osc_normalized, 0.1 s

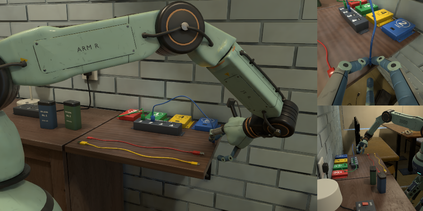R 430 -402 823, 58 62 -52, 45 -78 -43, 37, tips 0 -10 147, 10 5 148, -50 29 147. Base. Camera -418 -411 1159, 94 22 -26, 23 -97 1

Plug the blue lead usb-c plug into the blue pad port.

[0.002, 0.007, -0.001, 0.000, 0.000, 0.000, 0.53, 0.000, 0.000, 0.000, 0.000, 0.000, 0.000, 0.000, 0.000, 0.000, 0.000, 0.000, 0.000]
